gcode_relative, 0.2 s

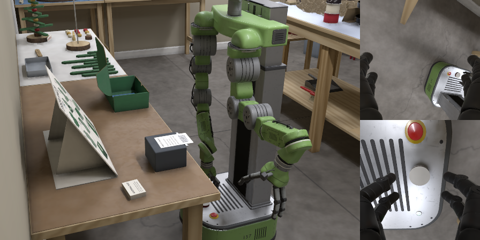R 151 37 344, 0 0 -100, 100 0 0, 76, tips 19 -46 147, 18 46 147, -18 46 147, -18 -46 146. L 223 630 717, 32 -21 -92, 29 -91 31, 126, tips 18 83 141, 18 -82 142, -18 -83 142, -18 83 142. Base. Camera 906 1647 1574, -32 -85 -42, -94 35 1

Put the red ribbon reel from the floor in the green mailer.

T1 G91 G1 X-1.0 Y-1.2 Z-31.8 A0.0 B0.0 C0.0 S67.6
T1 M100 (thumb) 0.0 4.1 0.1
T1 M100 (index) 0.0 -3.3 0.0
T1 M100 (middle) 0.0 -3.2 0.0
T1 M100 (ring) 0.0 4.2 -0.1
